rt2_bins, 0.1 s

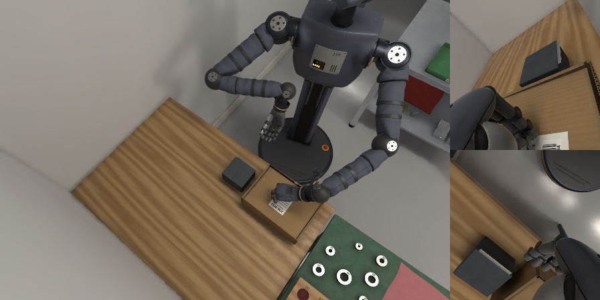R 407 -150 211, 91 -18 -38, -37 7 -93, 90, tips 15 -6 125, 21 99 126, 4 99 126, -13 100 121, -28 100 105. L 599 1 98, 3 -23 -97, -12 97 -23, 0, tips 14 -46 122, 22 -52 126, 4 -50 125, -12 -51 122, -28 -52 109. Base. Camera 1051 4 1386, -39 -22 -89, -39 92 -5

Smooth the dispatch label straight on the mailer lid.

0 128 128 128 128 128 128 16 128 128 128 128 128 128 128 128 128 128 128 128 128 128 128 129 131 128 128 128 128 255 128 128 128 128 128 128 128 128 128 128 128 128 128 128 128 128 128 128
